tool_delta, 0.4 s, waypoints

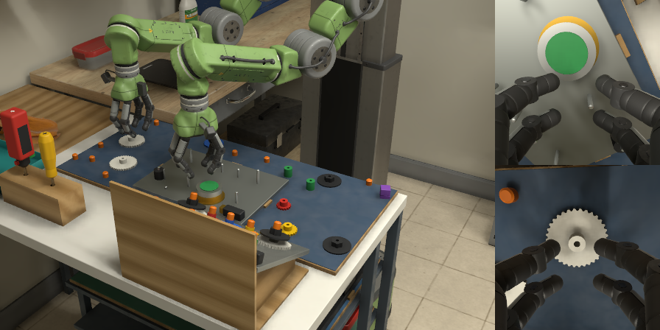R -302 736 1463, 0 100 0, 54 0 84, 29, tips 18 -22 147, 18 23 147, -18 22 147, -18 -22 147. L -117 711 1215, 0 100 0, -91 0 -42, 31, tips 18 23 146, 18 -24 147, -18 -23 147, -18 23 147. Base. Camera 793, 0 50 86, 100 1 0

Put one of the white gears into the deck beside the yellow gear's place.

R493500527500500499499t500500500i500500500m500500500r500499501 L615440501501500457499t500500500i500499500m500500499r500499499 B500500500
